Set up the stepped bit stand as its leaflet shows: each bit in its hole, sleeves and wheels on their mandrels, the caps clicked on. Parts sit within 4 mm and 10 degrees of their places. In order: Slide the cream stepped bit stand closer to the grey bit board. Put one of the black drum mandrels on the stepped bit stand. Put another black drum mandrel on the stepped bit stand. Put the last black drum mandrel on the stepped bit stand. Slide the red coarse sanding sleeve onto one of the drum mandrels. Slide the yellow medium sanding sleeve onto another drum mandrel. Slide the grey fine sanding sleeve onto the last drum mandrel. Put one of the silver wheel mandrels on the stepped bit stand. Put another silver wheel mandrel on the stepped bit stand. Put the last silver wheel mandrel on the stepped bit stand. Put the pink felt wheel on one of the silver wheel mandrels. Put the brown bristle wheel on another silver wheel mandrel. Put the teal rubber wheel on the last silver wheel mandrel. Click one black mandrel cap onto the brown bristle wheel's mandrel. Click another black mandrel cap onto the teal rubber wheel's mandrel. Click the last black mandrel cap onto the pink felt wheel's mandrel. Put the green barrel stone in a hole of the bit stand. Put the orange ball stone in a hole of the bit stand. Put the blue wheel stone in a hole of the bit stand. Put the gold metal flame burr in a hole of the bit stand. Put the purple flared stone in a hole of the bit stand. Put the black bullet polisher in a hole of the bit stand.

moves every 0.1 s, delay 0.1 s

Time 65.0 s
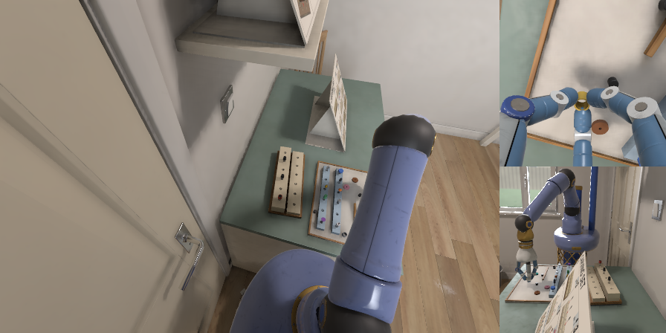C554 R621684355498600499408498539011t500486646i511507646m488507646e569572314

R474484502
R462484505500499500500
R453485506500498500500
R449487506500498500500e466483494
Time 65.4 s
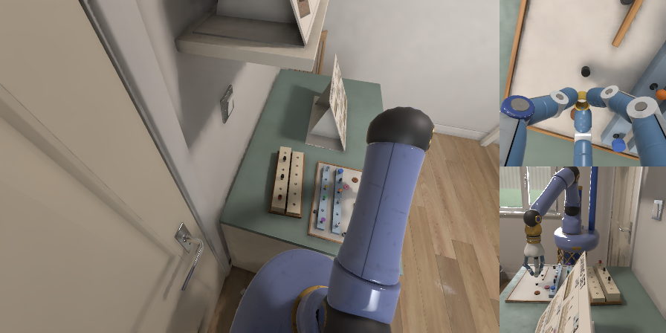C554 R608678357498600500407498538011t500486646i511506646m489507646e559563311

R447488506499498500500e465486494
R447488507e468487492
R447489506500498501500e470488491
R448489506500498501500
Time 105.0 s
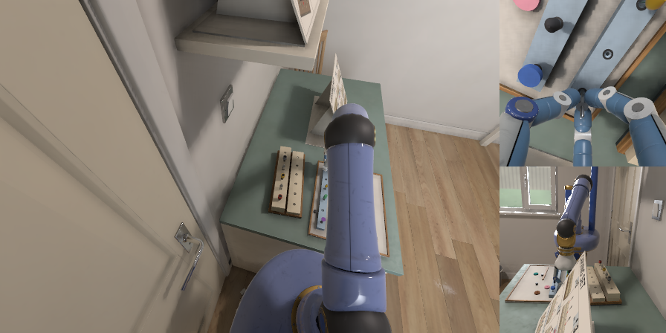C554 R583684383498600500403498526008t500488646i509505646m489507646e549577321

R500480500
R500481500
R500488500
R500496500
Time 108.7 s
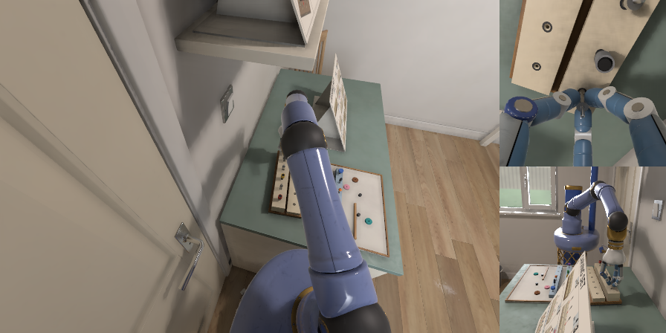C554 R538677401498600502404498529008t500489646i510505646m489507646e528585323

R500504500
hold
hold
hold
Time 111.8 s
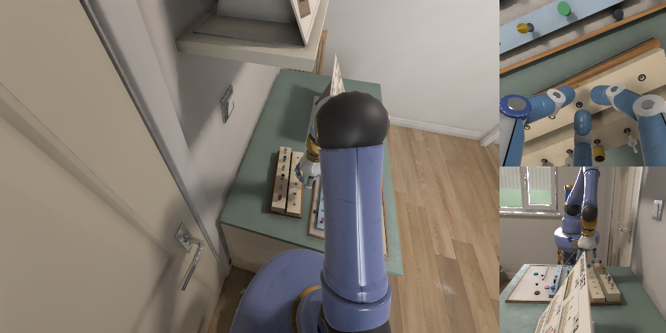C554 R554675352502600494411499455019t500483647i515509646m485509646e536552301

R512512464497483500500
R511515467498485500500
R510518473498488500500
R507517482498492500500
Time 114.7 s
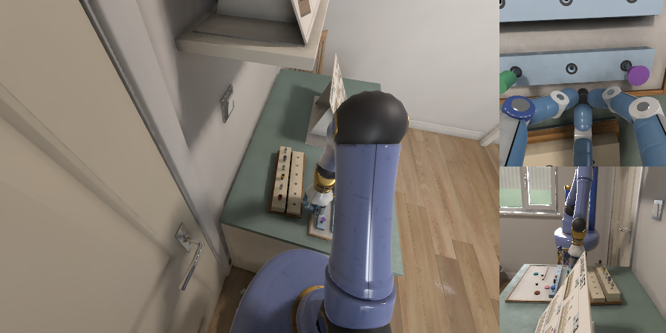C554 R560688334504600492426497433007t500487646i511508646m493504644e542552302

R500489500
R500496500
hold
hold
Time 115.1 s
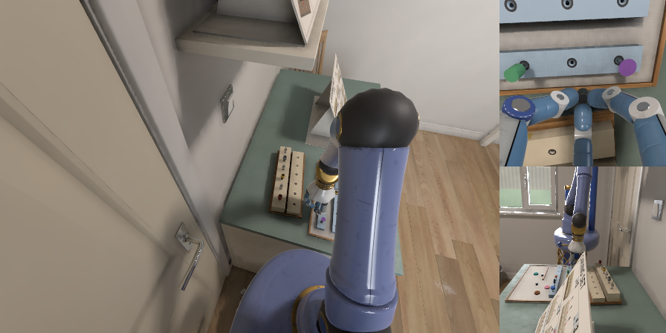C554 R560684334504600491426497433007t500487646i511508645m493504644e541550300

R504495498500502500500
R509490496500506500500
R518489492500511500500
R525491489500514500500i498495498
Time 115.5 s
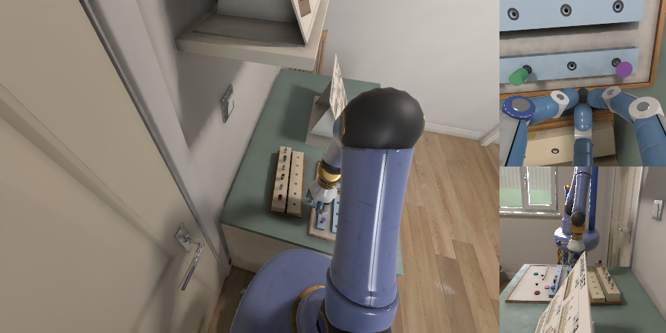C554 R563681333503600491422497438007t500487646i511508645m493504644e543548298

R528494488500516500500
R529497487500517500500
R529498487500517500500
R529499487500517500500
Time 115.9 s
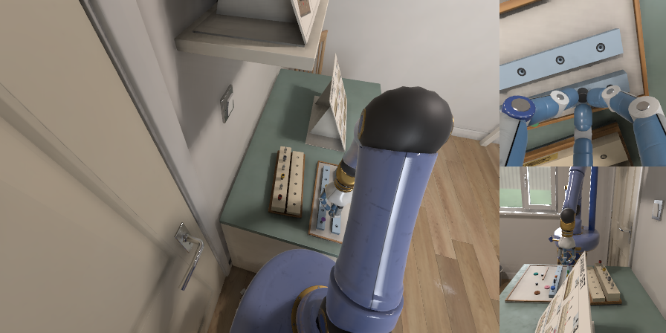C554 R575679328501600491409497459008t500486646i512507646m493504644e550547296

R527499487500517500500e510501501
R527499487500517500500
R528500487500517499500
R529502487499516499500
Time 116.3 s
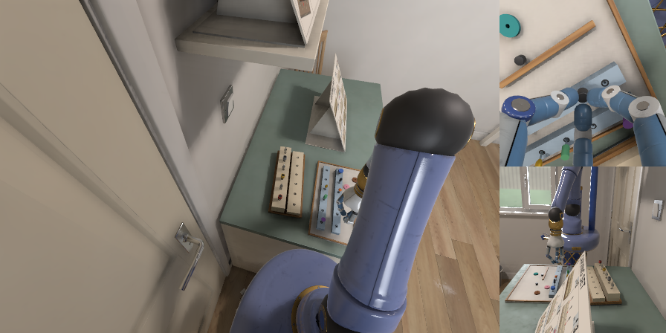C554 R587679322498600492401497485008t500486646i512507646m493504644e555548296

R528504487499516500500
R528505487500517500500
R528509487500517500500
R527513487500516500500
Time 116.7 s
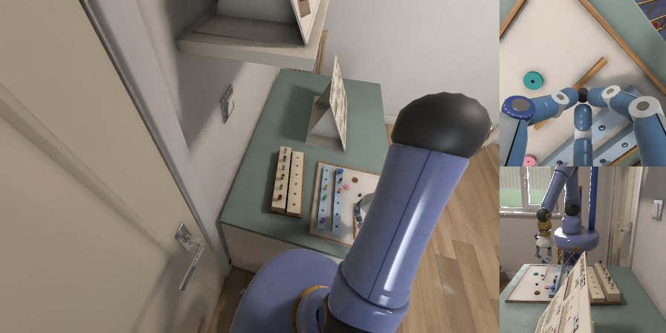C554 R600681317496600492401497511008t500486646i512507646m493504644e563551298

R521518491500512499500e517515511
R513520494500507499500e513516512
R506517497
R502511500500501500500
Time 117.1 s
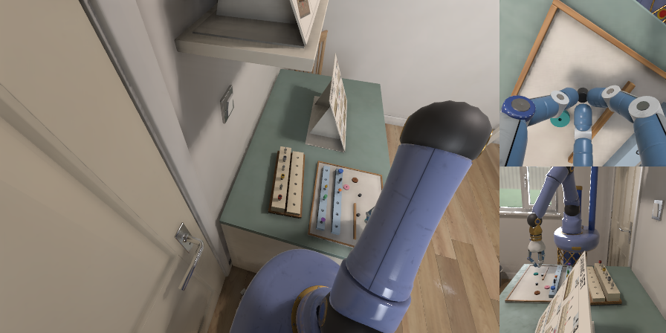C554 R608689313495600492404497526008t500486646i512507646m493504644e570557302

R500507500
R499505500t500503499i498497499
Rt500501500i499499500
Rt500499500i501500500m499500500
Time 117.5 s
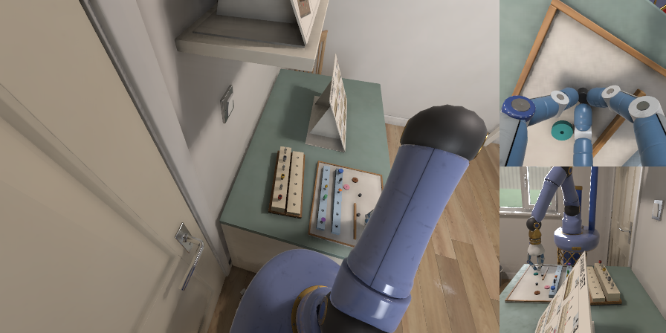C554 R608692313495600492404497527008t500486646i512507646m493504644e571559303

R500500500i501500500m499501500
Rt500498499i502501499m498501500
Rt500497499i502501499m497502500
Rt500496500i504502500m496502500
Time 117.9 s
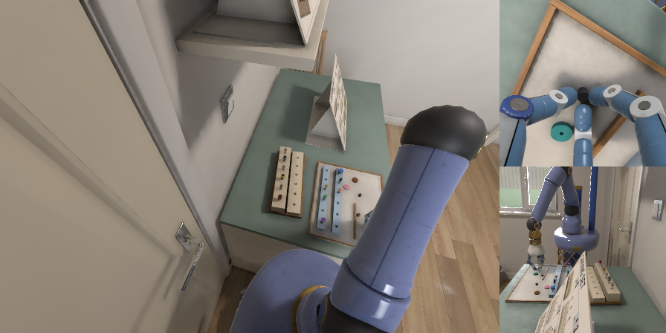C554 R608692313495600492404497527011t500484646i513508646m492505644e571559303

Rt500496501i503502501m494503502
R500499500m494503502
R500495500i501501501m495503502
R500490499
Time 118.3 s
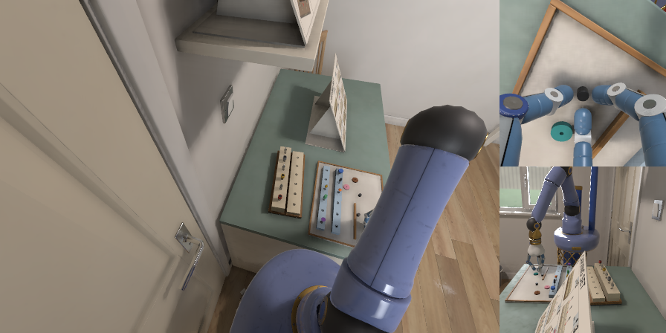C554 R608692313495600492404497527021t500480647i517510646m486508645e571558302

R500488499i501500500m498501501
R500487500i501500500m498501501
R500492500
hold
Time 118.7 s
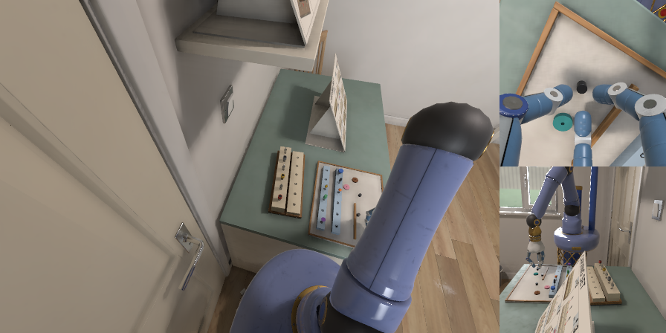C554 R608687313495600492404497527024t500480647i517510646m483510647e569555300

hold
R500494501t500503500i498499500m503498500
R500487504t500505500i493496500m505497500
R498483511501500499500t500505500i496498500
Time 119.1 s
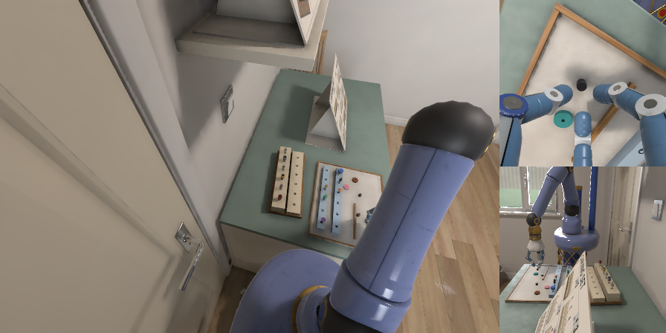C554 R608685314495600492404497527022t500482647i517510647m484509647e567554299

R495483520503500499500t500505500i495498500m505497500
R492490529504500499500m503498500
R492499534504500498500t500504498i495497497m505497497
R494508528503500498500t500502500i498499500m502499500e494509512
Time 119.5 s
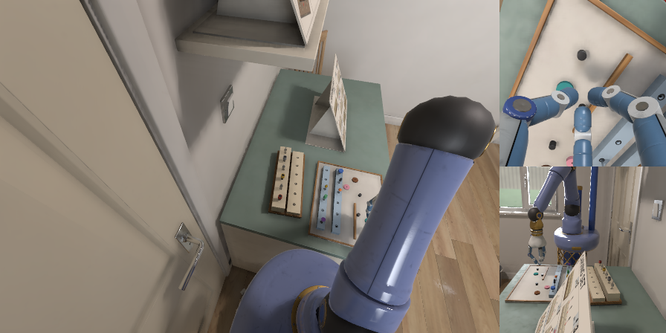C553 R606679324497600497404498527010t500487647i511507647m489506647e563553300

R496514518502500499500t500502499i498498499m503499499e499511513
R498514509t500503499i496498498m504498498e503509509
R500511503501500500500t500500501i500499501m500500501e504506504
R500506500t500501500i499499500m501499500e503503501
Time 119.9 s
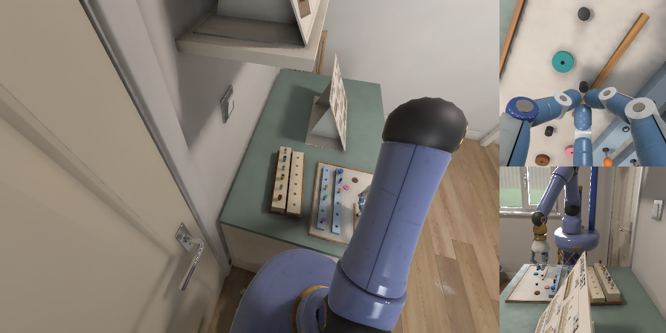C554 R604685331498600499404498526002t500490645i508505645m493504645e563557304

Rt500502499i497498499m503498499e501500500
Rt500500501i501501501m499500501
Rt500499501m498501501
R500500500
R500504500
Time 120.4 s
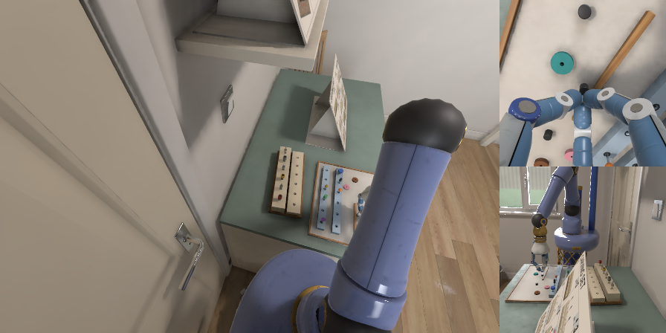C554 R604686331498600499404498526004t500490647i509505646m492505647e563557304

R500508500
R500508500
R500507500
R500506500
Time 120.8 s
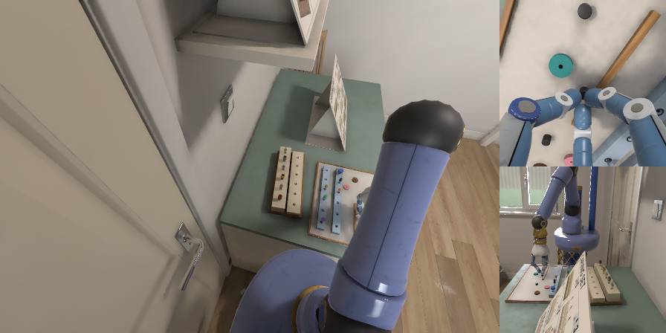C554 R604689331498600499404498526005t500490647i509505647m491505647e565559306

R500505500
hold
R500501500
R503501500
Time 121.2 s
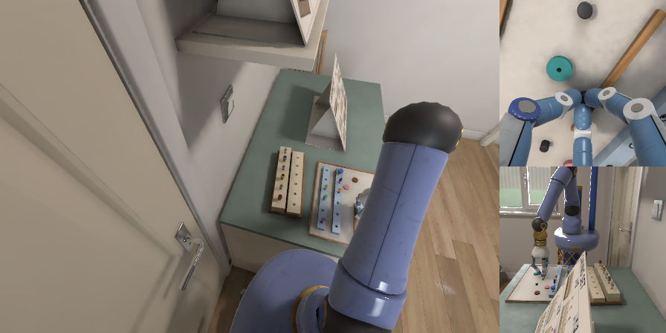C554 R604690331498600499404498526005t500490647i509505647m491505647e566560306

R506500501
R512500504i500499500
R516501507
R516501507
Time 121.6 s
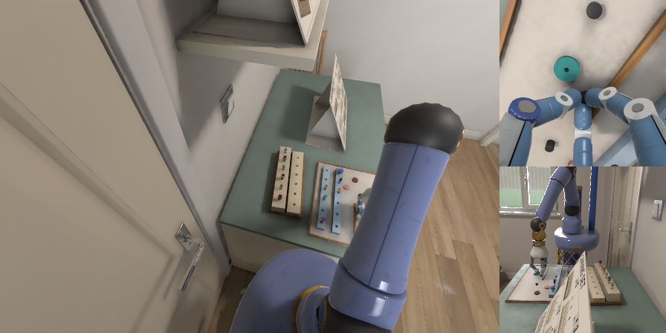C554 R608690333498600499404498526005t500490647i510506647m491505646e568562307

R514500507i499499499
R509499505
R503497502t500497500i501500499m497501500
R500493500t500491500i507504500m492505500
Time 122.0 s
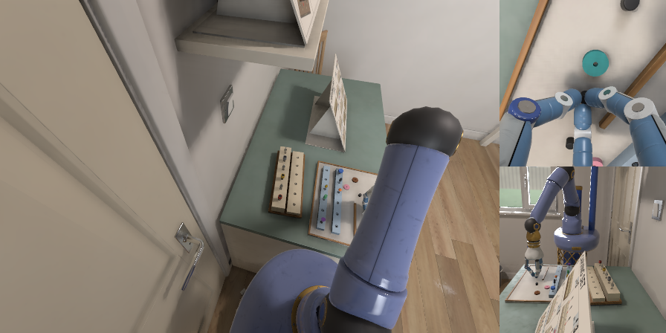C554 R613690335498600499404498526005t500490647i509505646m491505647e569563307

R499490499t500490500i508505500m492505500
R499489500
R500489500
R500493500
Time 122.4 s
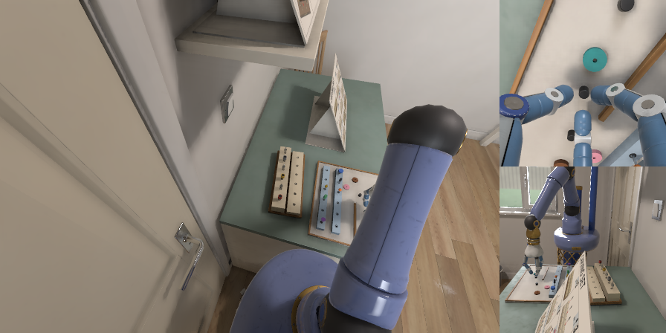C554 R613686335498600499404498526023t500480647i517510646m483510646e568560306

hold
hold
R499492503e494498500
R497485508t500503500i499499501m502499500e489495499
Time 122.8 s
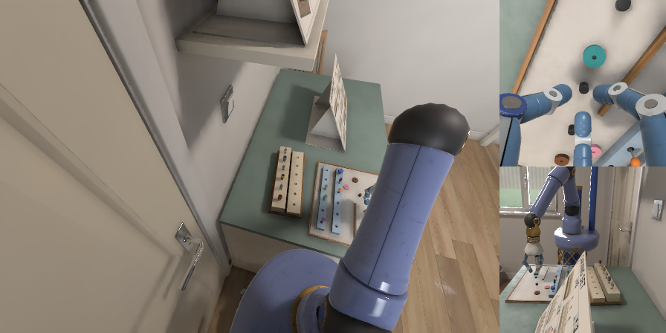C554 R612684335498600499404498526025t500479647i517510646m482510647e567560305

R492484521t500502499i498499499m503499499e487498503
R487488534t500505498i495497498m506497498e485504509
R483496544t500501500i499500500m500499500e485512515
R481504547t500503499i497498499m503498499e487519519
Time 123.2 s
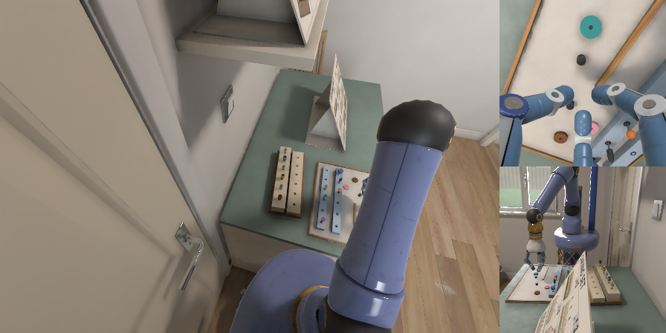C554 R608678346498600499404498526017t500483645i515508645m486508645e560562309

R483513540i497498499m503498499
R487518530501500500500t500499500i500500501m500500501
R493517517t500502500i497499499m503498499
R498513506t500499501i501501501m499500501
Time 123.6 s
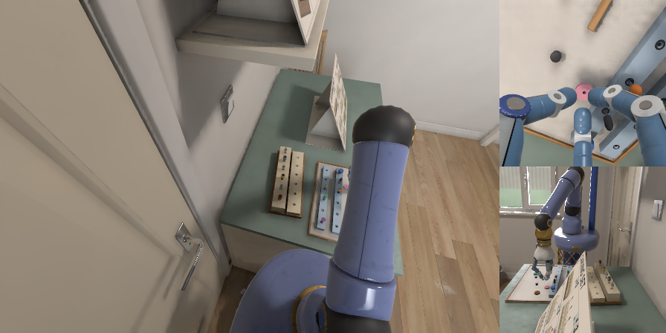C554 R601684362498600499404498526015t500484645i513508646m487507646e558570316

R500507502t500502499i497498498m504498498
R500502500t500498501i502501501m497502501
hold
hold
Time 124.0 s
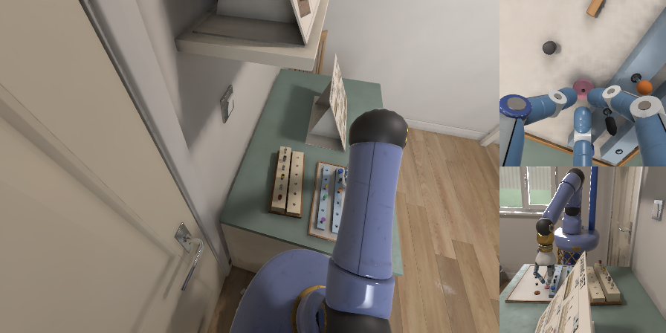C554 R601687363498600499404498526014t500484646i512507645m488507645e559571317

R500504500
R500508500
R500508500
R500506500
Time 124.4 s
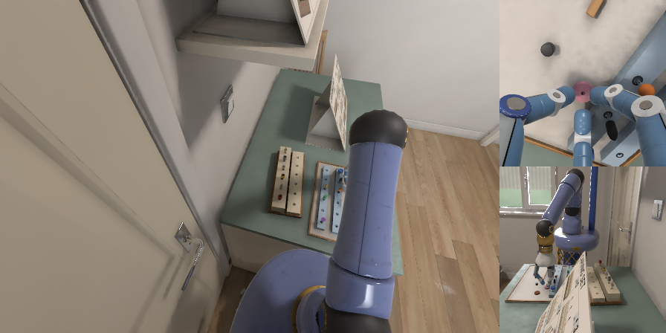C554 R601689363498600499404498526017t500483646i514508646m486508646e559573318

R500505500
R501504500
R501503500
R500502499
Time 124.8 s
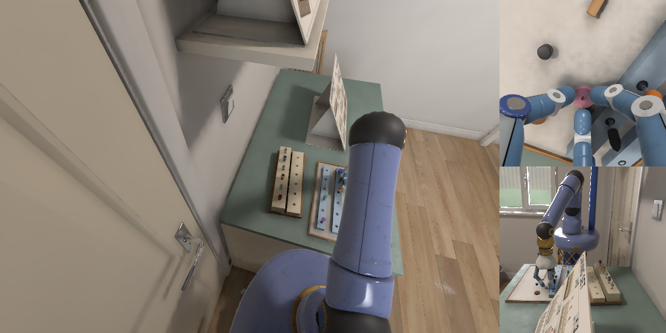C554 R601691363498600499404498526017t500483646i514508646m486508646e560574318

R502501499i501500501
R504501499
R508501498i502500501
R512501498i502499501
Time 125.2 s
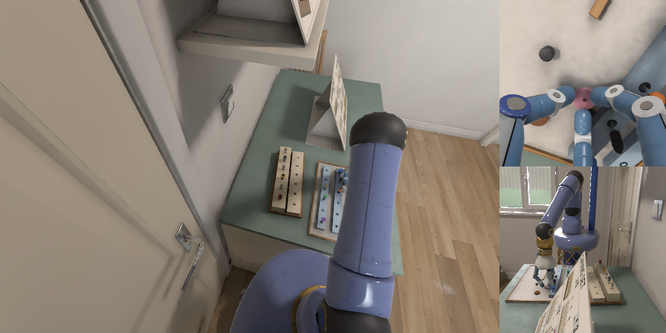C554 R602691363498600499404498526018t500483646i514510646m485509646e561574318

R515501500
R514501502i501495500
R507500502i500496500
R502498501t500497500i503498500m497501500
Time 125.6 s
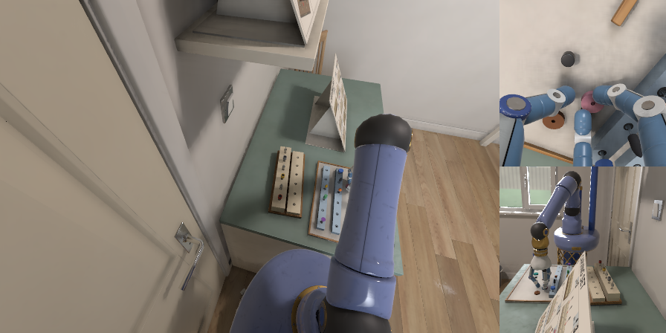C554 R607691363498600499404498526019t500483646i516509647m485509646e564576318

R500494500t500491500i508503500m493504500
R500490500i507504499m493504500
R501488500i504504499
R501489500i501503500e495495498
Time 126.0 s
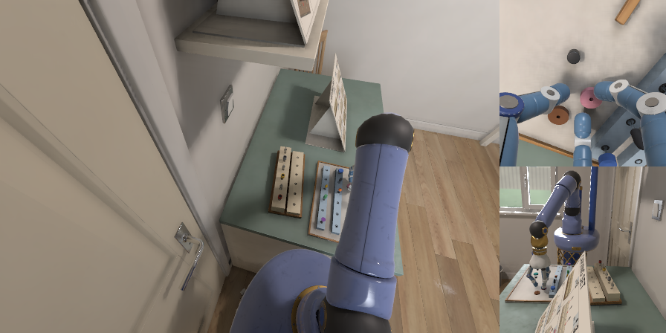C554 R608688363498600500404498526033t500475646i522511646m479512646e563574317

R500493499
hold
hold
hold
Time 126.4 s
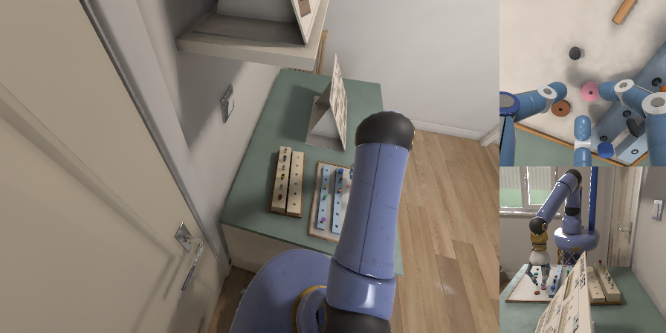C554 R608686363498600499404498526036t500474646i523513647m478513646e562573317

R500493501
R500487501
R500483500
R500483499
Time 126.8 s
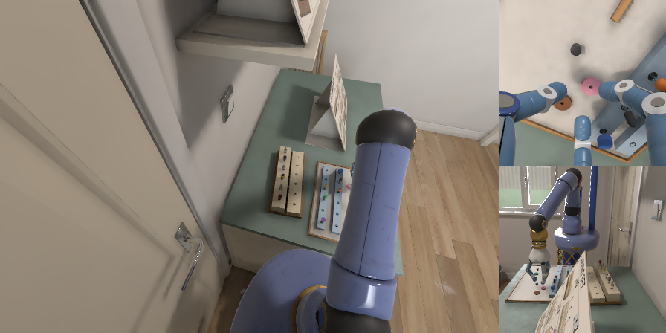C554 R608681363498600500404498526036t500474646i523513647m478513646e561570315

R500489500
hold
hold
hold
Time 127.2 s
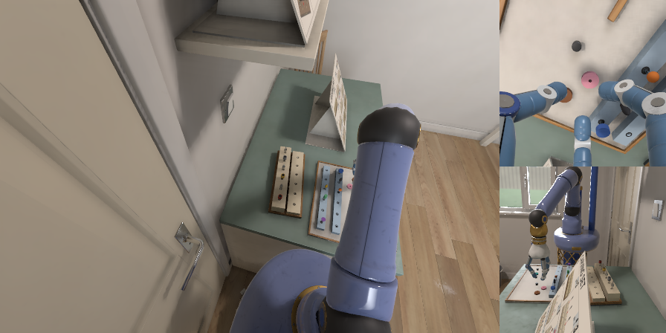C554 R608678363498600500404498526036t500474646i523513647m478513646e561569315

hold
Rt500492503i507504503m493504503
Rt500478505i522513505m477513505
Rt500456502i537521502m462522502
Rt500457498i539523497m461523497
Rt500469495i528516495m472516495
